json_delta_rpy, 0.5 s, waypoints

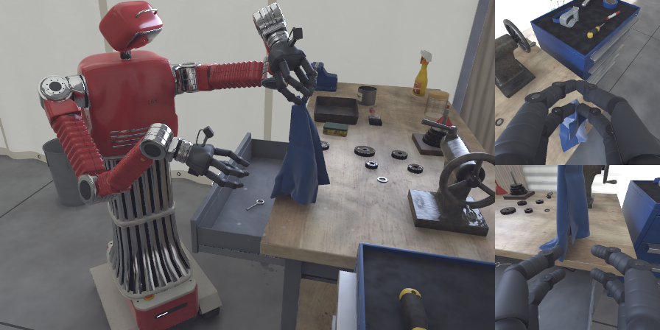R 659 113 257, 50 78 -38, 84 -54 0, 35, tips 18 -26 147, 18 26 146, -18 26 146, -18 -26 146. L 729 247 472, 76 -6 -64, -8 -100 0, 0, tips 18 3 148, 18 -7 149, -18 -9 147, -18 7 148. Camera 1447 -352 744, -76 47 -45, 52 85 1

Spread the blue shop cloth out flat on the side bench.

{"right": {"thumb": {"thumb_x": 0.0, "thumb_y": 0.0, "thumb_z": -0.2}, "index": {"index_x": 0.0, "index_y": 0.0, "index_z": -0.2}, "middle": {"middle_x": 0.0, "middle_y": 0.0, "middle_z": -0.2}, "ring": {"ring_x": 0.0, "ring_y": 0.0, "ring_z": -0.2}}, "left": {"position": {"x": -0.1, "y": 0.0, "z": 0.1}, "thumb": {"thumb_x": 0.0, "thumb_y": -18.0, "thumb_z": -10.0}, "index": {"index_x": 0.0, "index_y": 27.0, "index_z": -14.9}, "middle": {"middle_x": 0.0, "middle_y": 24.6, "middle_z": -12.6}, "ring": {"ring_x": 0.0, "ring_y": -25.0, "ring_z": -14.0}}}
